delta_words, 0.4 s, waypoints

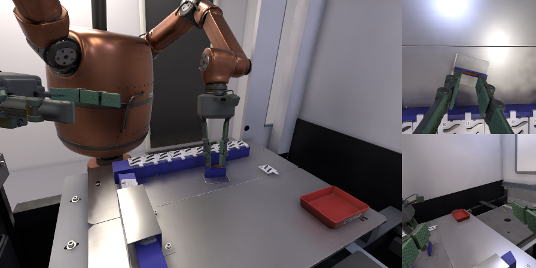R -149 84 312, 100 7 -2, -1 -12 -99, 138. L 57 281 524, 5 97 -25, -98 0 -20, 29. Camera 332, 2 37 93, 100 -6 0

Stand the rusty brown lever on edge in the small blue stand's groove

R right 0 L down 3 close 2
